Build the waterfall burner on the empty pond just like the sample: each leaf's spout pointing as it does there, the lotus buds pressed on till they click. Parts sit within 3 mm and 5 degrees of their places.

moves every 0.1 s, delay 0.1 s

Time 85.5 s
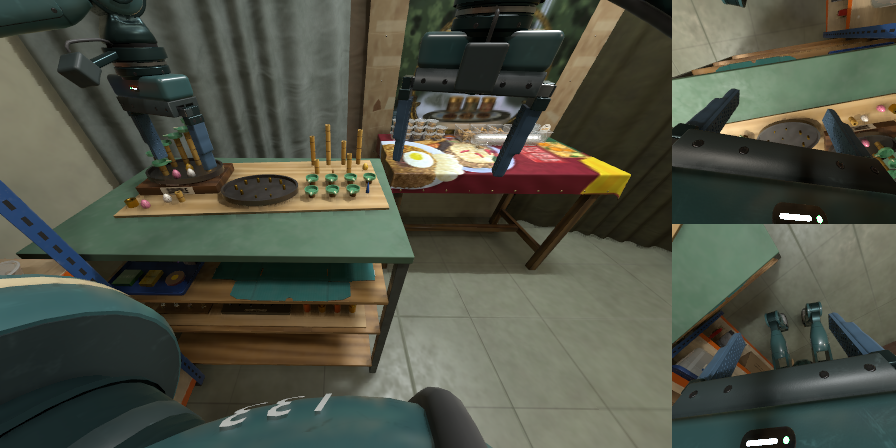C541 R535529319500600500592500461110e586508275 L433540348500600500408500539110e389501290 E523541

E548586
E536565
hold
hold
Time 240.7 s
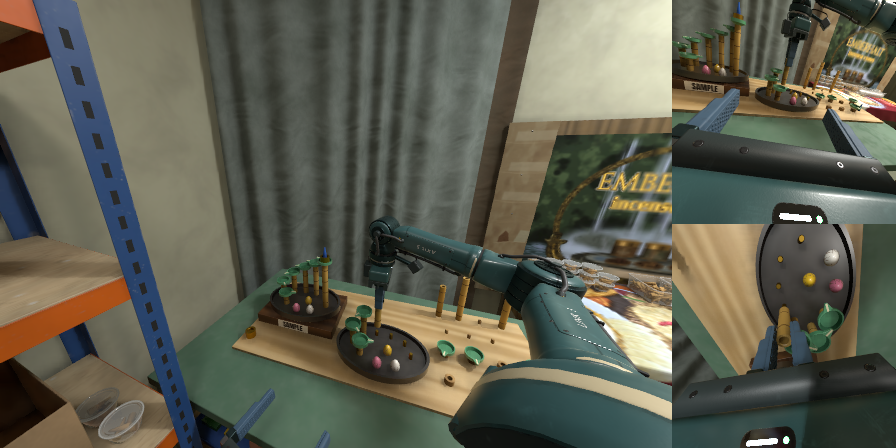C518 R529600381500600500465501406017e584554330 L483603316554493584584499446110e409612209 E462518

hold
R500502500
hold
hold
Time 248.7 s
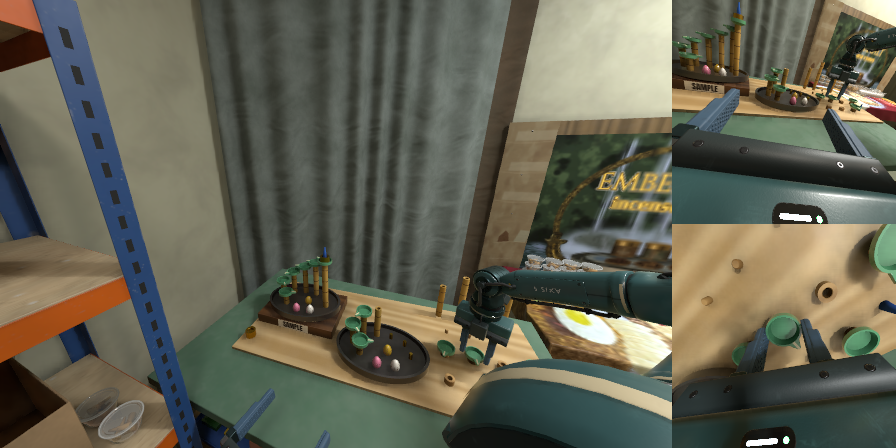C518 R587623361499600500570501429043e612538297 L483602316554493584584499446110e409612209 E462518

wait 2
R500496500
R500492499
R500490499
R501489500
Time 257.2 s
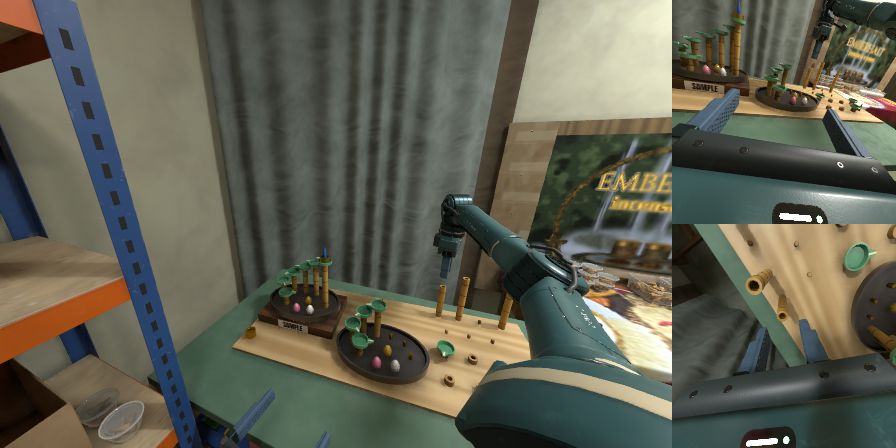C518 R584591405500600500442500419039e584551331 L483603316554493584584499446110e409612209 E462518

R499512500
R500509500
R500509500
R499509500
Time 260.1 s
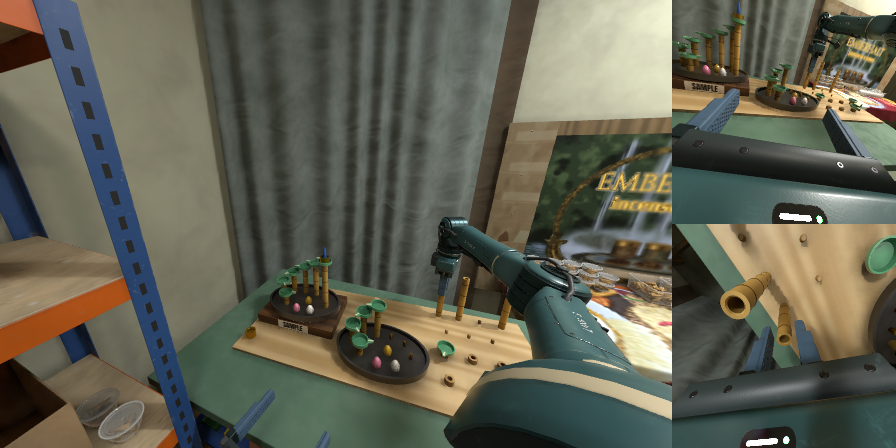C518 R585606405500600501442501419026e586555330 L483603316554493584584499446110e410612209 E462518

R500500500500500500497
hold
R500500500500500500497
hold
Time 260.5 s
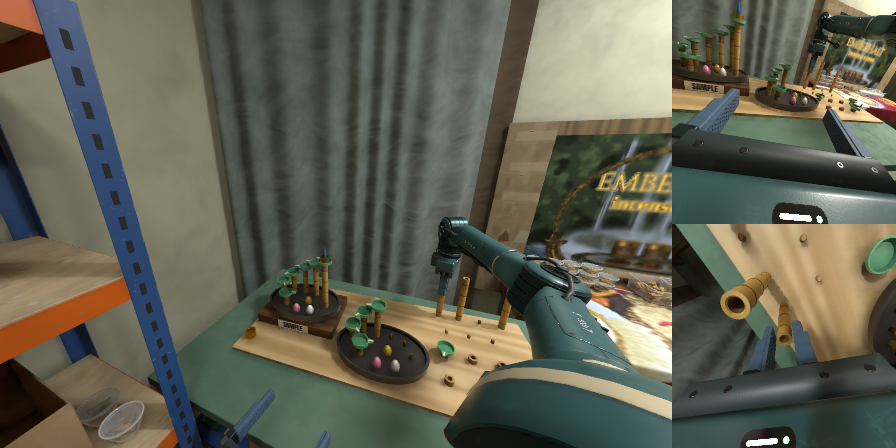C518 R585606405500600501442501419020e586555330 L483603316554493584584499446110e410612209 E462518

R500500500500500500497
hold
R500500500500500500497
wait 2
R501497500
R501494500
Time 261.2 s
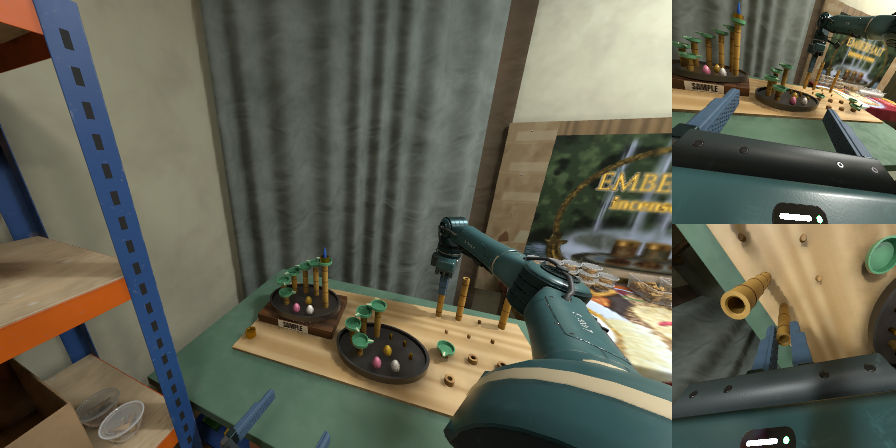C518 R585606405500600501442501419017e586555330 L483603316554493584584499446110e410612209 E462518

R500492499
R500491499
R501486500
R501481501
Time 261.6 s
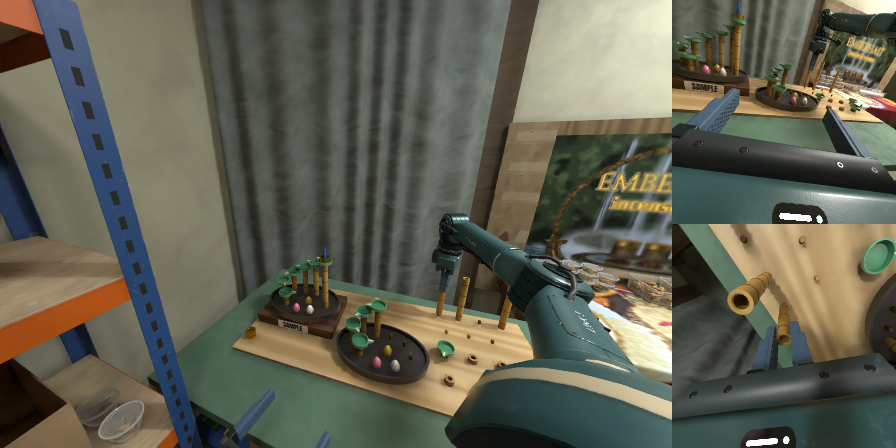C518 R585603405500600501442501419017e586554329 L483603316554493584584499446110e410612209 E462518

R499479500
R497479499
R490479494
R481481489
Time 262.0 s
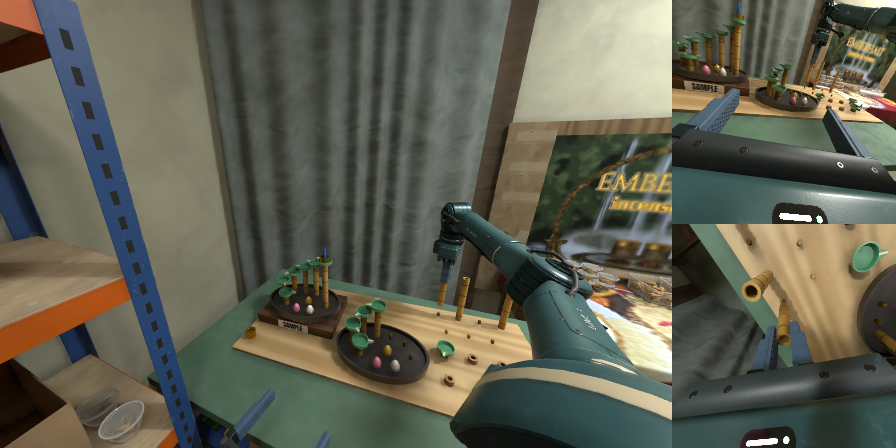C518 R584594405500600501442501419017e585552330 L483603316554493584584499446110e410612209 E462518

R471487482
R463494477500501500500
R458499475
R456500475499501500500
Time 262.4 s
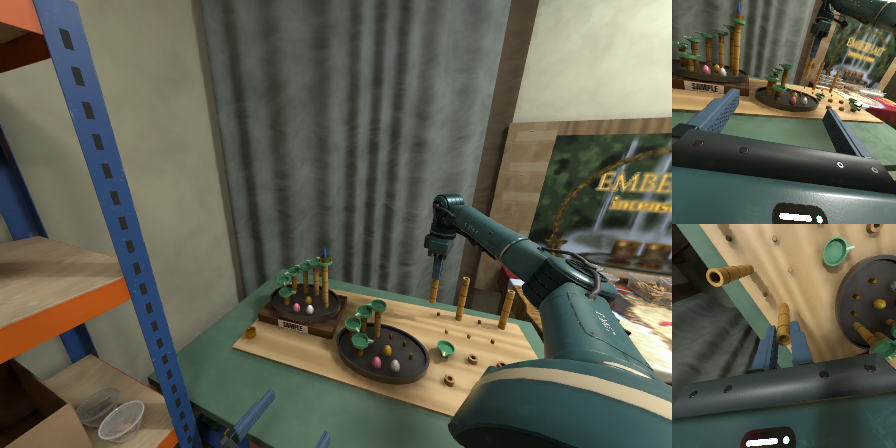C518 R572588398500600501442501419017e591551326 L483603316554493584584499446110e410612209 E462518

R456501475
R457501476499501501500
R457500476
R458500477500501501500
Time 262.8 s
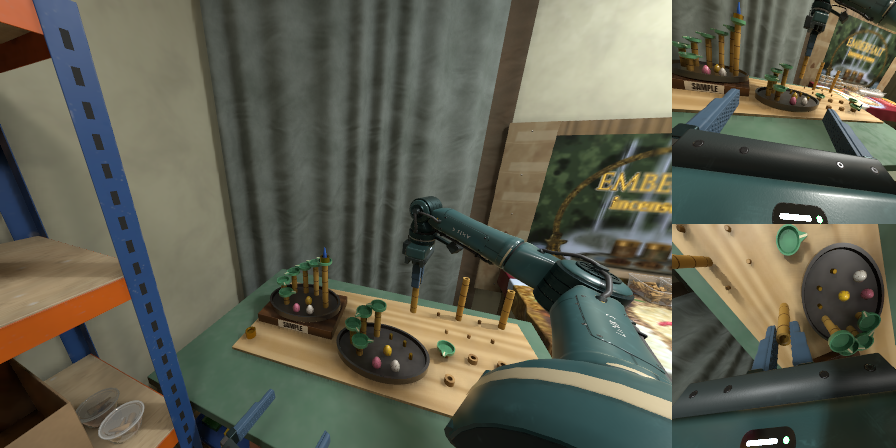C518 R554588387501600501441501420017e592551324 L483603316554493584584499446110e410612209 E462518

R465503481500501500500e495500505
R475508486
R487512492
R496513497
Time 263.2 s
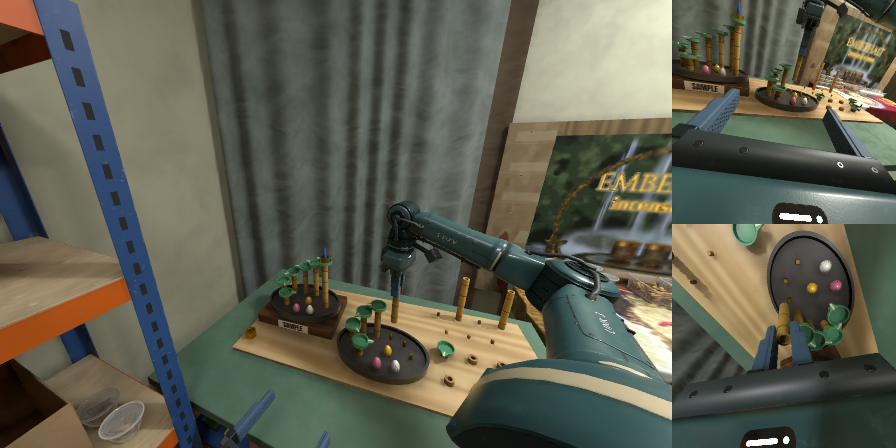C518 R539590379501600501440501420017e590551326 L483603316554493584584499446110e410613209 E462518

R500510499
R500507499
R501506499
R501506500
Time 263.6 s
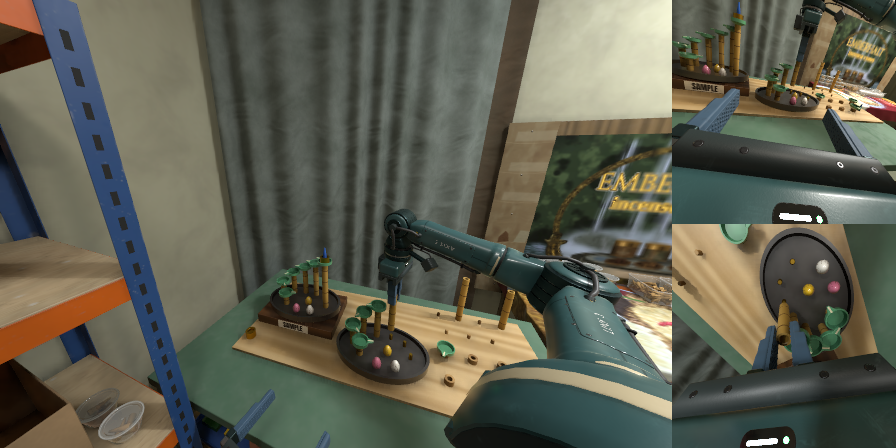C518 R538594378501600501440501420017e591552326 L483603316554493584584499446110e410613209 E462518

R500506500
R500506500
R500504499
hold
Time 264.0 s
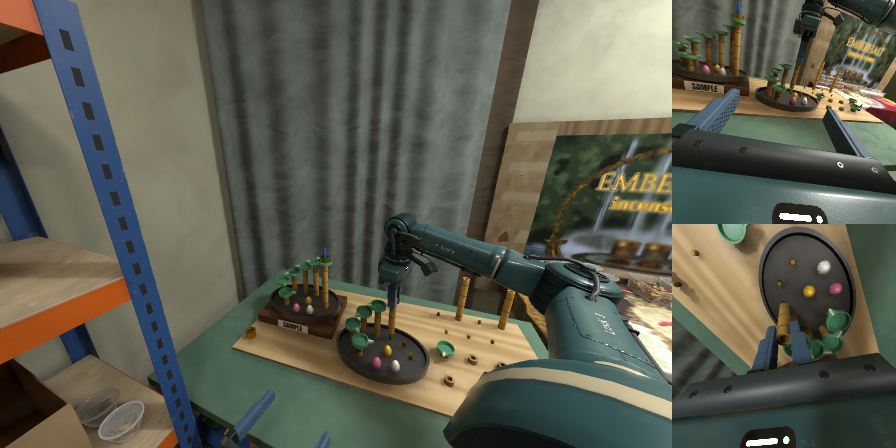C518 R538597378501600501440501420017e591552325 L483603316554493584584499446110e410613209 E462518

hold
hold
R501501500
hold
R500502500
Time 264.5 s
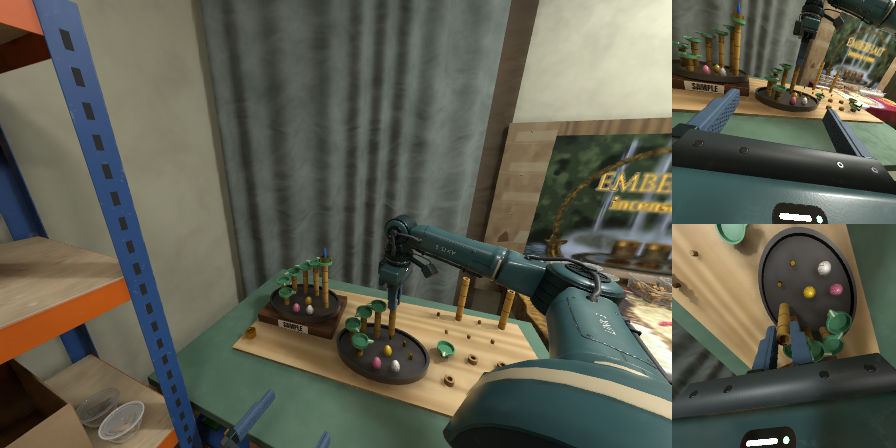C518 R538598377501600501440501420017e592552325 L483603316554493584584499446110e410613209 E462518

R500503500
R500503500
R501503501
hold
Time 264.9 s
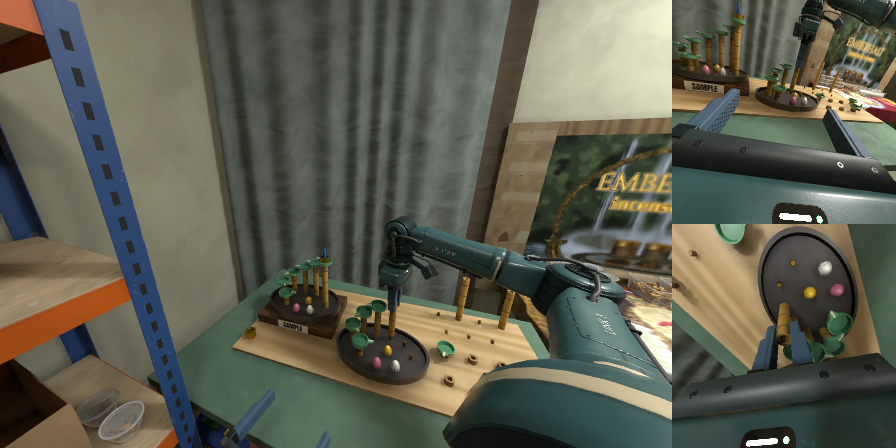C518 R538599377500600501440501420017e592552325 L483603316554493584584499446110e410613209 E462518

R500502500
hold
hold
hold
R500502500
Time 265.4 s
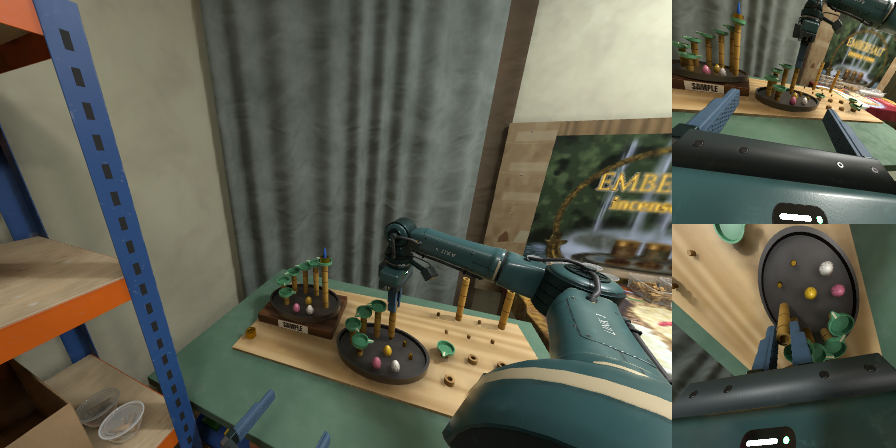C518 R538600377501600501440501420017e592552325 L483603316554493584584499446110e410613209 E462518

R501505500
R501505500
R500504500
R500504500
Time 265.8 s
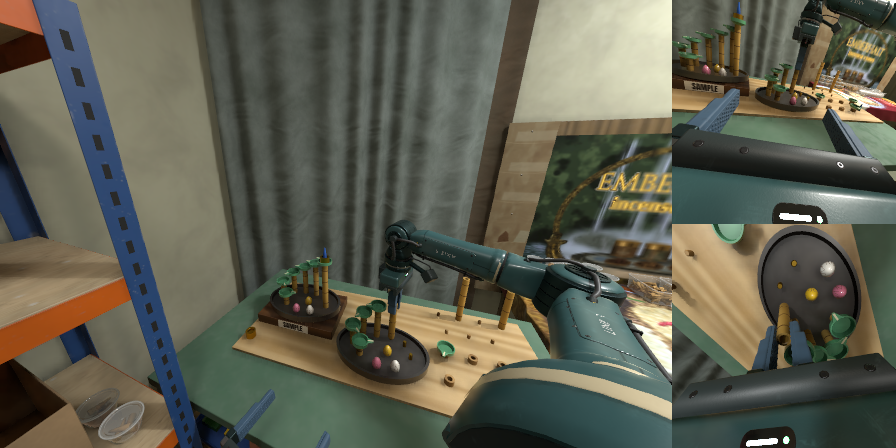C518 R538601378500600501440501420017e592552325 L483603316554493584584499446110e410613209 E462518

R500504500
R500503500
R500502500
hold
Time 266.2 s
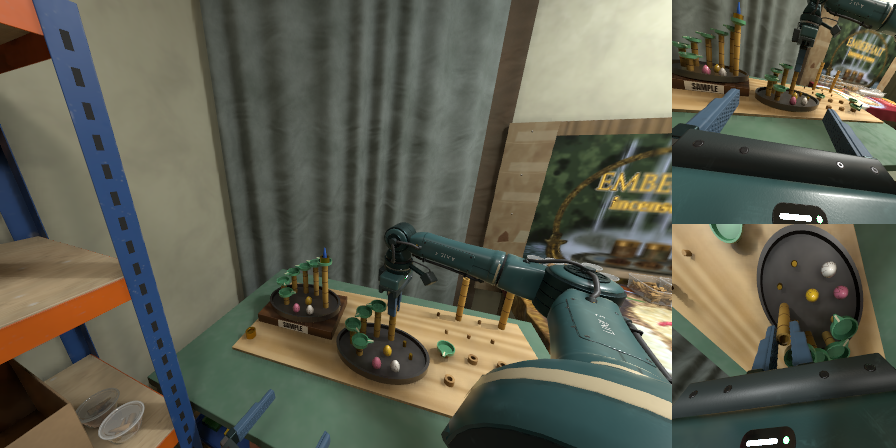C518 R538603378501600501440501420017e592553325 L483603316554493584584499446110e410613209 E462518

R500501500
hold
hold
R500501500500501500511
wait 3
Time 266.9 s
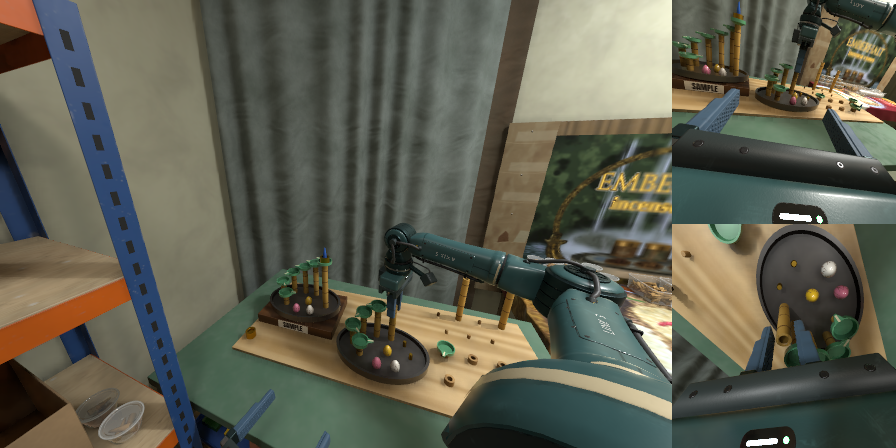C518 R538603377501600501439501421028e592553325 L483603316554493584584499446110e410613209 E462518

R500494500
R500484500
R501477500500498500500
R505476498500494500505
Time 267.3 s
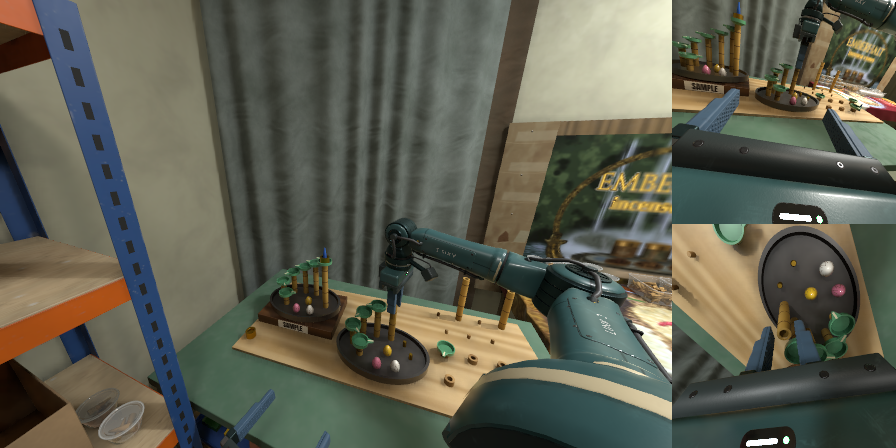C518 R538598377500600501439501421028e592552325 L483603316554493584584499446110e410613209 E462518

R510483497500490500500
R514494495500486500500
R516502494499483500503
R518506494499482500500
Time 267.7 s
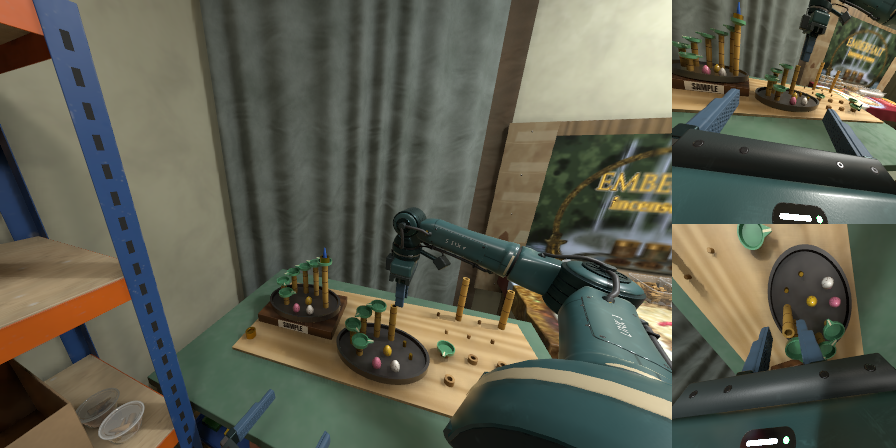C518 R543593376500600501454501411036e594550323 L483603316554493584584499446110e410613209 E462518

R519508494500482500503
R519509493500482500500
R519509493500481500503
R519508495500482500500
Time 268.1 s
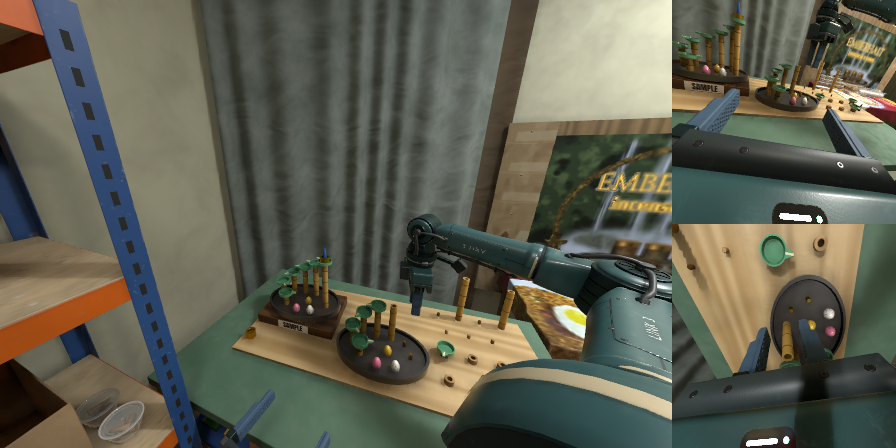C518 R551596373500600501480501402042e600547317 L483603316554493584584499446110e410613209 E462518

R519508495500482500503e510495487
R519508495500482500500e509496487
R519508494500482500503
R519509494500482500500
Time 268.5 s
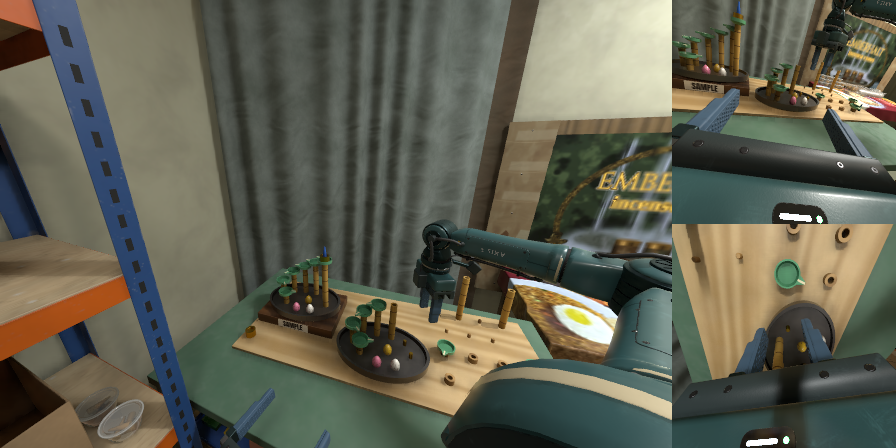C518 R559599370500600501508501400048e605543311 L483602316554493584584499446110e409612209 E462518

R519509494500482500504
R520509494500482500500
R519512495500482500500
R517517496500484500500
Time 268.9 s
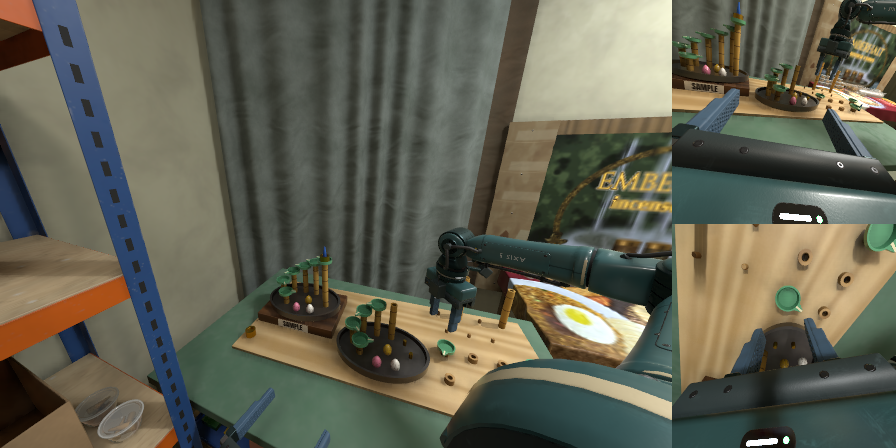C518 R568603368500600501535501406052e608539305 L483602316554493584584499446110e409612209 E462518

R512520497500488500500
R506521499
R501520500500499499505
R499516500
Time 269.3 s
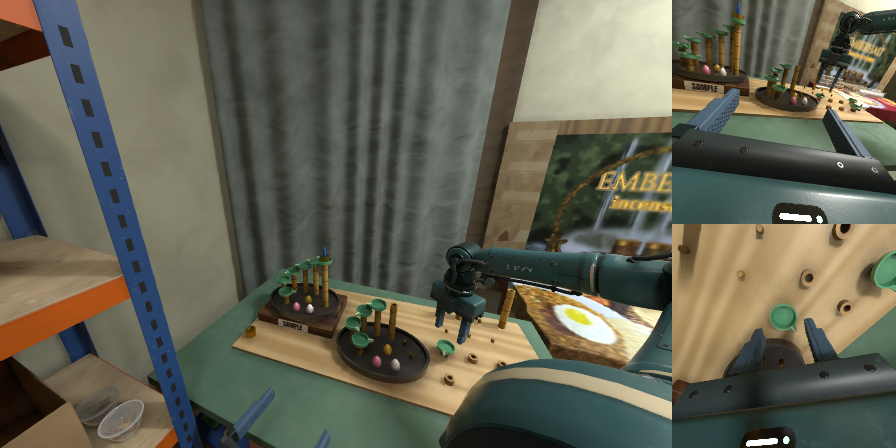C518 R572612367500600501548501412052e609538303 L483602316554493584584499446110e409612209 E462518

R499512500500500500500
R499509499500500500497
R499507500
R499507500
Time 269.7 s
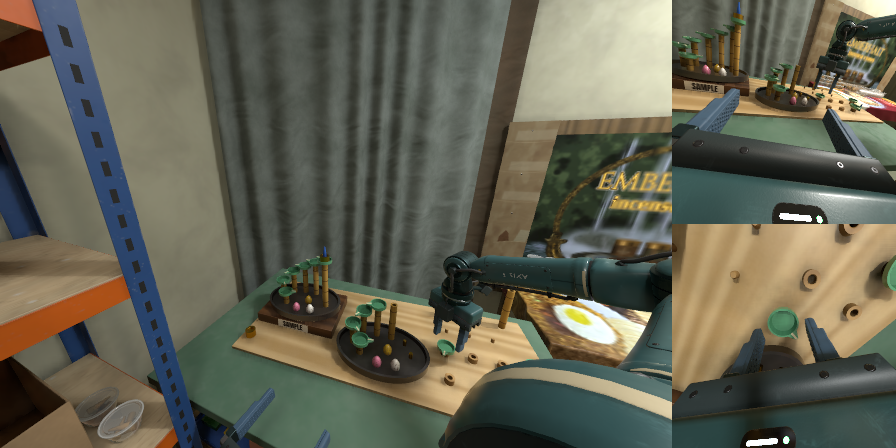C518 R572617366500600501548500412054e608538304 L483602316554493584584499446110e409612209 E462518

R500506501
hold
hold
hold
R501503499
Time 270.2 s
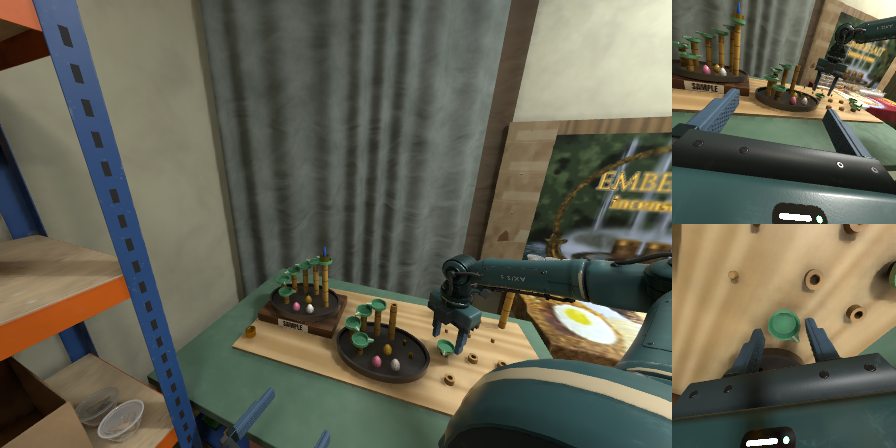C518 R571619367500600501548500412054e608539305 L483602316554493584584499446110e409612209 E462518

R501506500
R501506500
R500506500
R500506500
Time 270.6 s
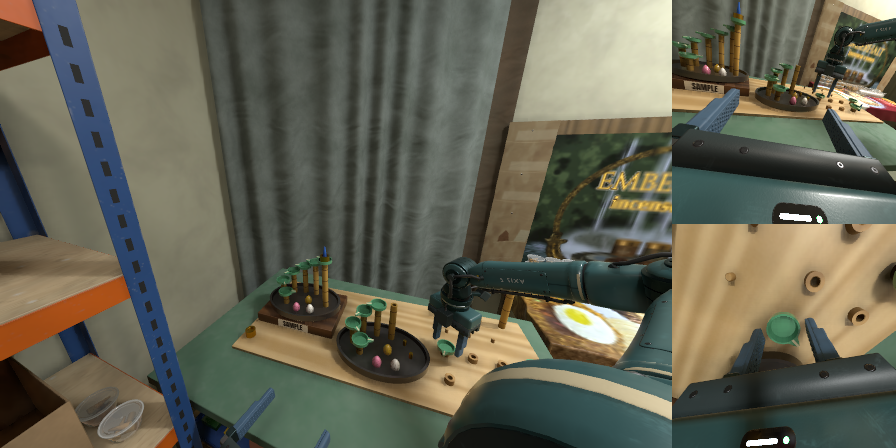C518 R572621367500600501548500412054e607539306 L483602316554493584584499446110e409612209 E462518

R499506500
hold
hold
R500500500500500500497
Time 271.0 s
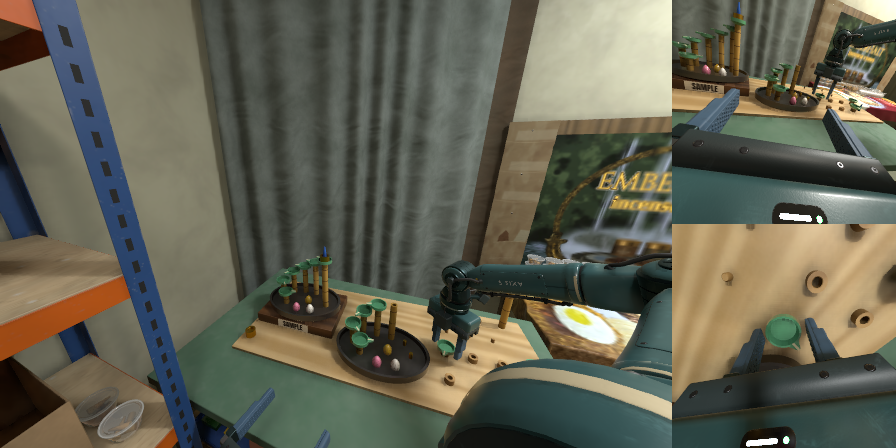C518 R572623366500600501548500412054e607540306 L483602316554493584584499446110e409612209 E462518

hold
R500500500500500500497
hold
R500500500500500501497
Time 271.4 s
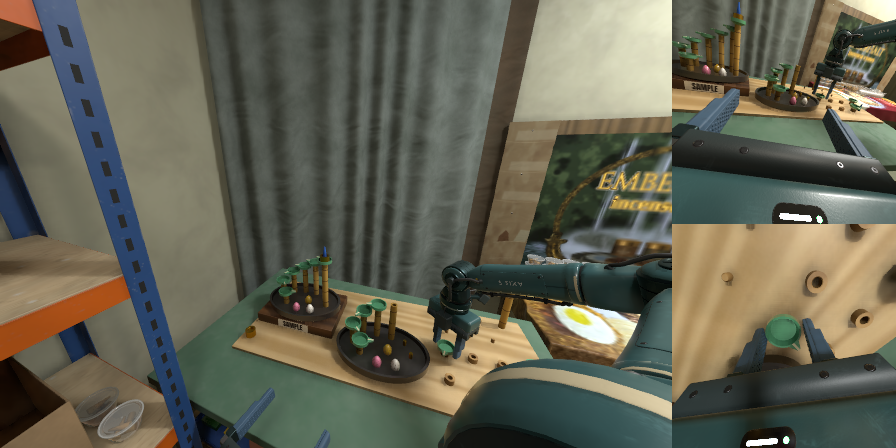C518 R572623367500600501548500412048e607540306 L483602316554493584584499446110e409612209 E462518

hold
R500500501500500500497
hold
R500500500500500500497
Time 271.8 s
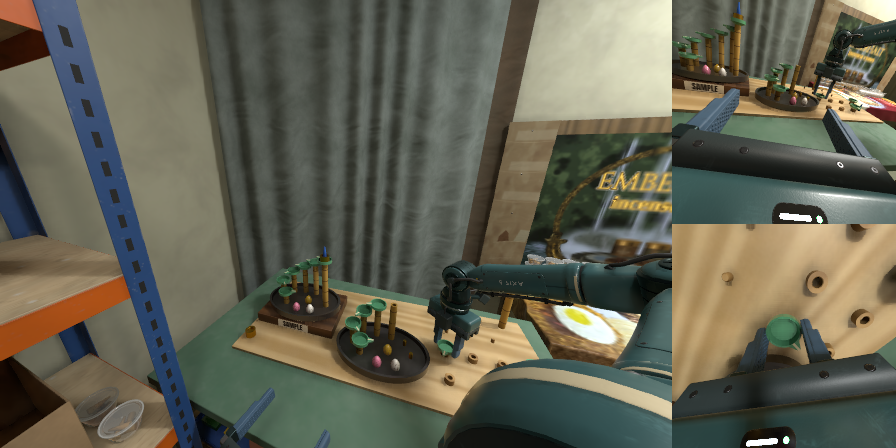C518 R572623367500600501548501412043e607540306 L483602316554493584584499446110e409612209 E462518

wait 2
R500496500
R501492500
R501491500
R501490500
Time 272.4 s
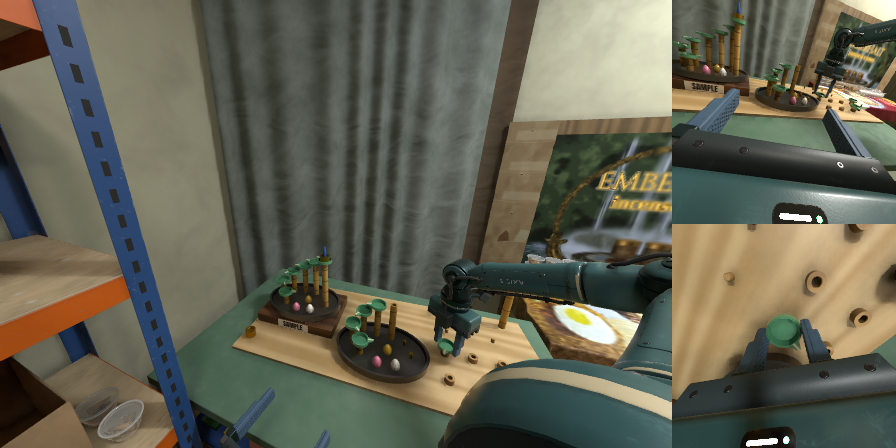C518 R572622367500600501548501412043e607539306 L483602316554493584584499446110e409612209 E462518

R500486500e503501496
R500481500
R500478500
R500478499
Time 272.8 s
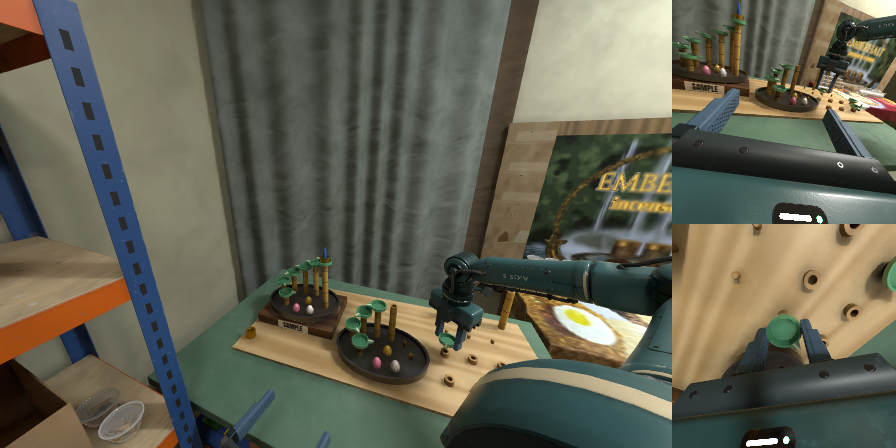C518 R572616367499600501548501412043e608540304 L483603316554493584584499446110e410613209 E462518

R499479500
R499479501
R499478500
R499478499
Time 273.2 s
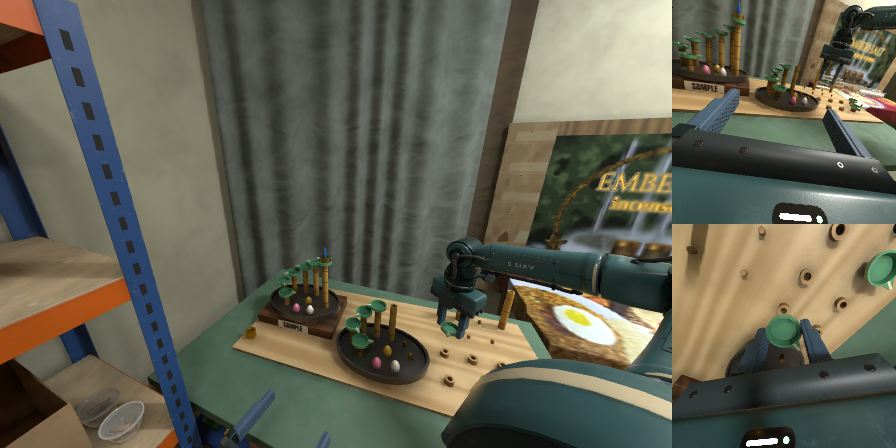C518 R572607367500600501548501412043e609539302 L483603316554493584584499446110e410613209 E462518

R498477499500501500500
R496477500500503500500
R491479503500509500500
R487483505499514500500
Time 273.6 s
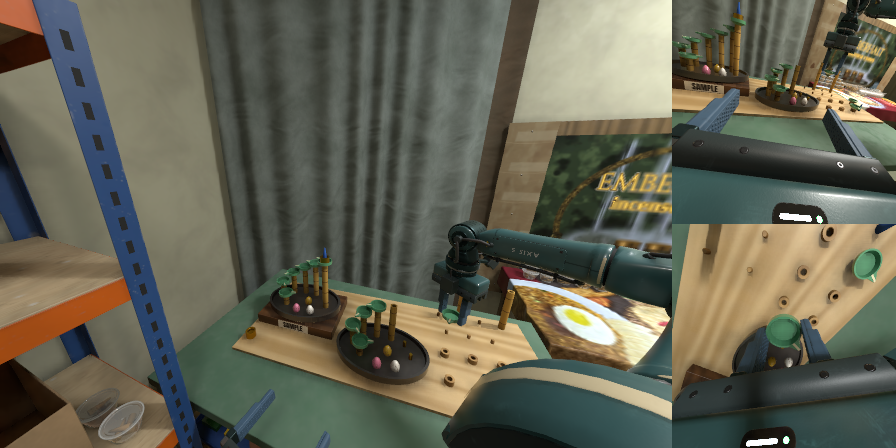C518 R571597366500600501546501411043e610538301 L483603316554493584584499446110e410613209 E462518

R484489506499517500500
R483494506500518500500
R484496505500518500500
R485496505500518500500
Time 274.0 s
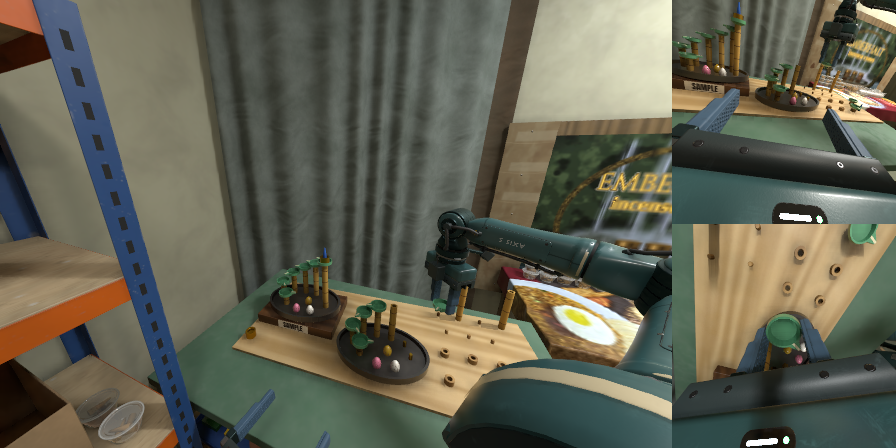C518 R564591369500600500523500403043e607541307 L483603316554493584584499446110e410613209 E462518

R484496505500518500500
R484496505500517500500
R484496505500517500500
R484496504500518500500
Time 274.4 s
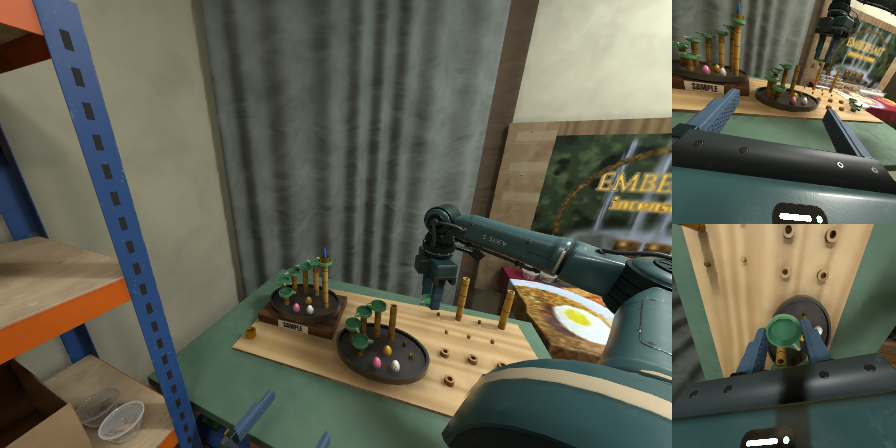C518 R557589371500600500496500400043e604543312 L483603316554493584584499446110e410613209 E462518

R483496505500518500500
R484495506500518500500
R485495505501518500500
R485495504501518500500
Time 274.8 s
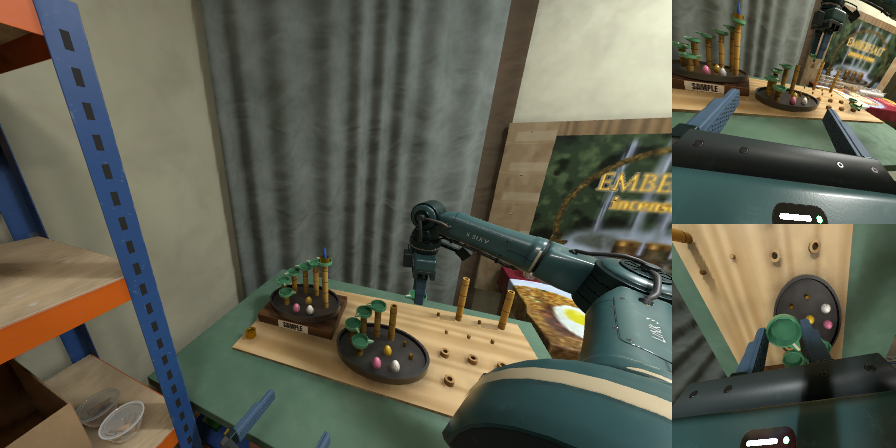C518 R550587374500600500469500405043e599547318 L483603316554493584584499446110e410613209 E462518

R485495504500517500500
R484495504500517500500
R484496505500518500500
R485497505500517500500
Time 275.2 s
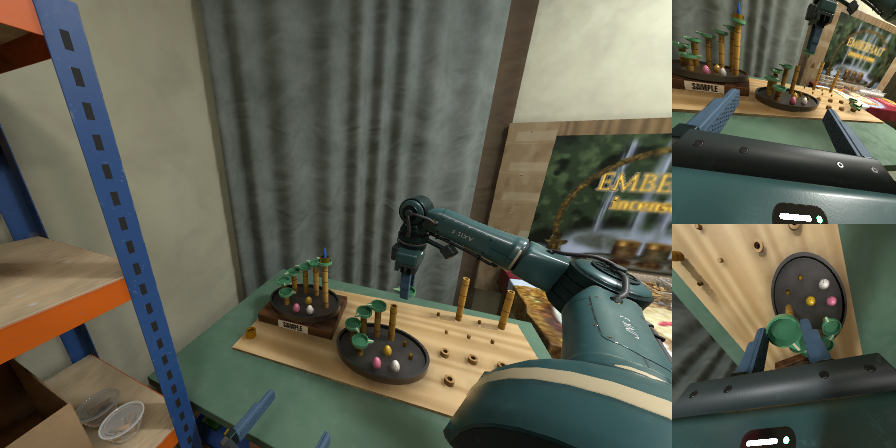C518 R544585375500600501445501416043e595550322 L483603316554493584584499446110e410613209 E462518

R488503504500514500500
R491509503500509500500
R495511501500504500500
R499510500
